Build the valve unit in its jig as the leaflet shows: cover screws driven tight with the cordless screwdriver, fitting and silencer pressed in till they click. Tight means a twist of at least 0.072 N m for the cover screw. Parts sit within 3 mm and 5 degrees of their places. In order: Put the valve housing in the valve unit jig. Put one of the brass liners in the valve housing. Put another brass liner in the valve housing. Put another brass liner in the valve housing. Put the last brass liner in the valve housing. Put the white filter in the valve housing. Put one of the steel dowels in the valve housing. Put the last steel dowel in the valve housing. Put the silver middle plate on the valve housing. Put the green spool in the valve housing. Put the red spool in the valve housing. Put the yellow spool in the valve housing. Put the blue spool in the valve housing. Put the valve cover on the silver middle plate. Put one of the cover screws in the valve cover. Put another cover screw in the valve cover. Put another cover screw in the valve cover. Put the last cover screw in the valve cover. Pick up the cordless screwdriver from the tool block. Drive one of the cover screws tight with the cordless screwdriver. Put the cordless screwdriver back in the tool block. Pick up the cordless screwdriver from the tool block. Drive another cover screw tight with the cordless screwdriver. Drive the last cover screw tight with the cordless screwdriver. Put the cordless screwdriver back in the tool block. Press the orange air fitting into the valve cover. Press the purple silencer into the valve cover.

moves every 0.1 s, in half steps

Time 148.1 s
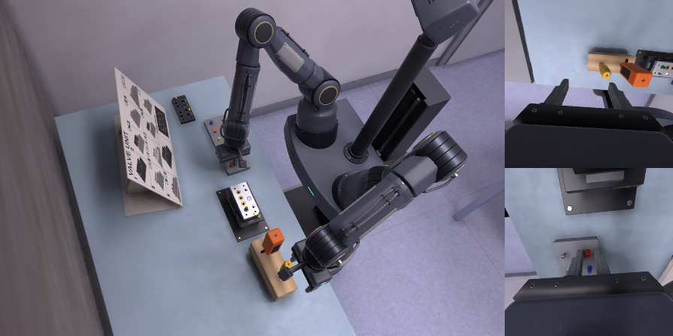C559 R519829442500600500409500459021e526703482 L565768328500600500458500591076e623680371

hold
hold
hold
R501498501500500500478
hold
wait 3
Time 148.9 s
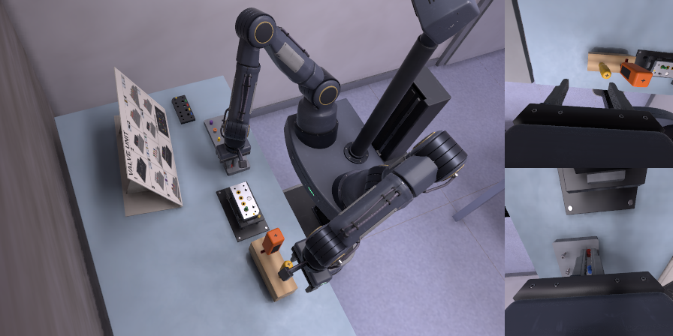C559 R520829442500600500409500459007e526703482 L565768328500600500458500591076e623680371

hold
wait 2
R503490500
R503478500
R501460501
R501444499
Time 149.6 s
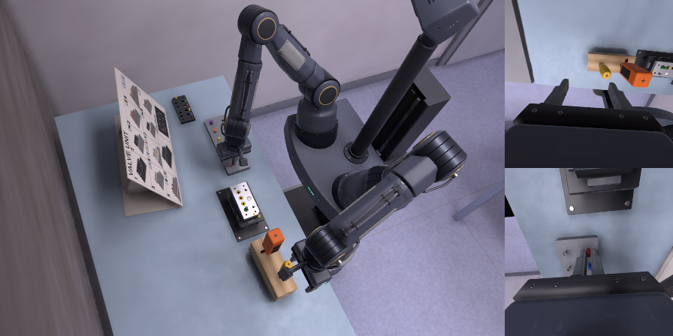C559 R520824442500600500409500459007e529700484 L565768328500600500458500591076e623680371

R501428484
R500424467
R502430448
R502442432
R509454422
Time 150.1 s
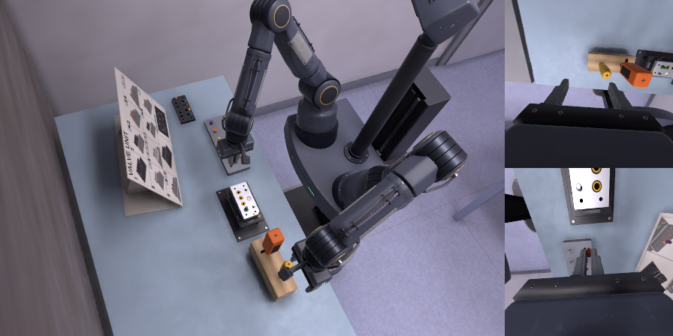C559 R520807431500600500409500459007e535694486 L565768328500600500458500591076e623680371

R516464417
R523478413e489512447
R528490412e486518438
R533496413e488518433
R536500416e495518431
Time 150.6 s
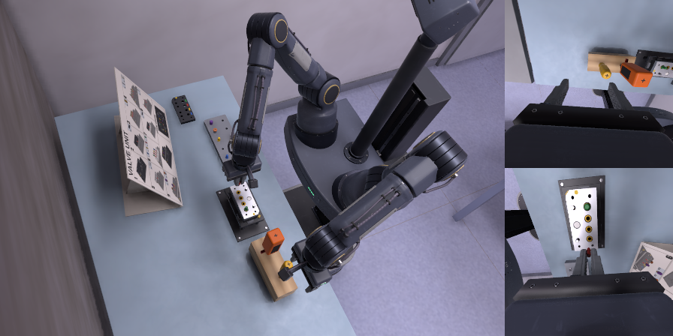C559 R526801408500600500409500459007e533697472 L565768328500600500458500591076e623680371

R532510432499500501500e497518441
R523518451
R512520475
R503520494
hold
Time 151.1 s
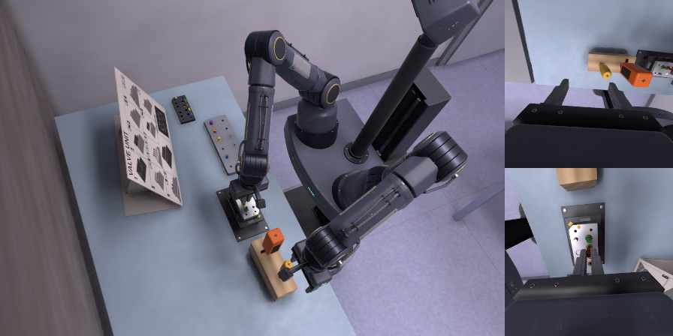C559 R530805397500600500409500459007e533701461 L565768328500600500458500591076e623680371

R500504503
hold
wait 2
R500498500
R500500500
R500502500
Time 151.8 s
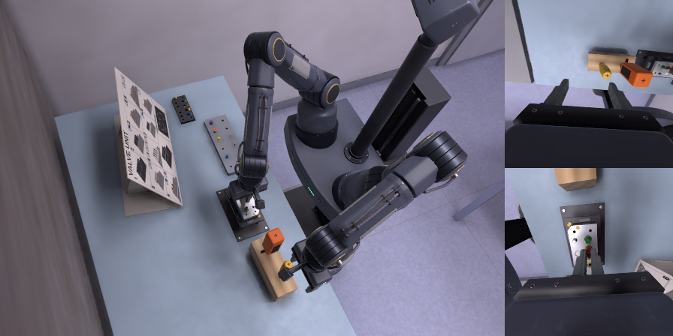C559 R530806397500600500409500459007e532702460 L565768328500600500458500591076e623680371

R500504503
hold
R503502503
R501504501
R501504501
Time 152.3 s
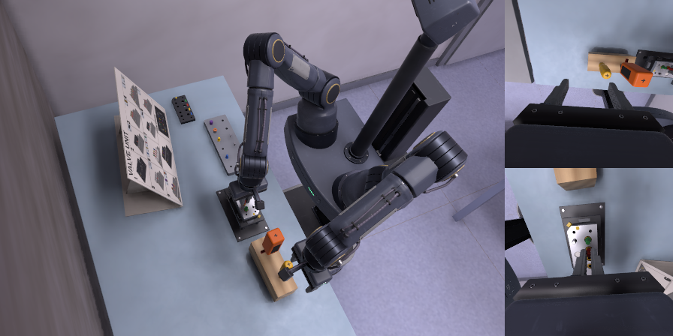C559 R530808397500600500409500459007e532702460 L565768328500600500458500591076e623680371

R501502501
R501502501
hold
R501502501
R501504501
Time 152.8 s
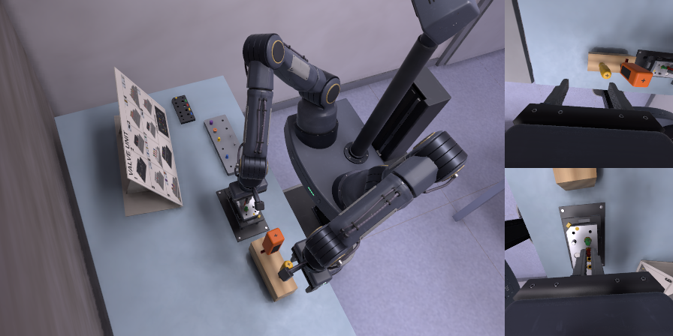C559 R530808397500600500409500459007e532702459 L565768328500600500458500591076e623680371

R503504503
R503502503
R501502501
R500502503
R500504503
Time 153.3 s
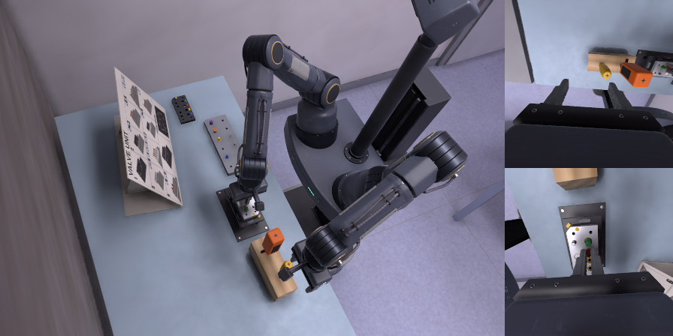C559 R530809397500600500409500459007e532703459 L565768328500600500458500591076e623680371

R501504501
R501504501
R500502503
R500502503
hold
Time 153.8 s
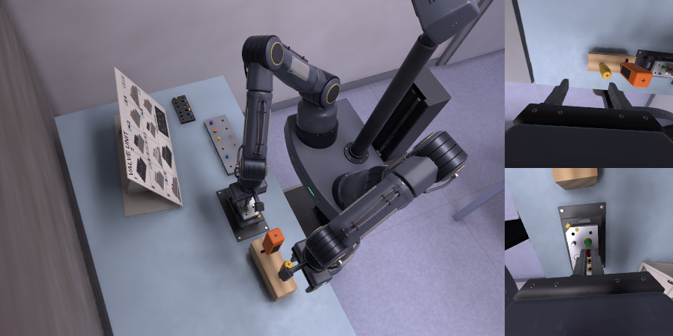C559 R530810397500600500409500459007e531703459 L565768328500600500458500591076e623680371

R503502503
hold
hold
R501498501 L501496501
hold
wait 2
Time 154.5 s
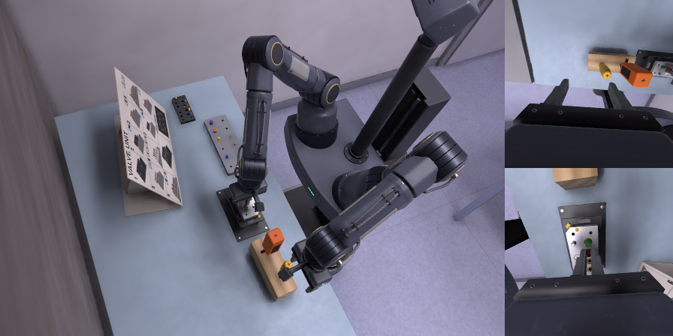C559 R530810397500600500409500459007e531703458 L565767328500600500458500591076e623680371

R501500501499500501514
R501500501499500501508
R501498501500500500500
hold
hold
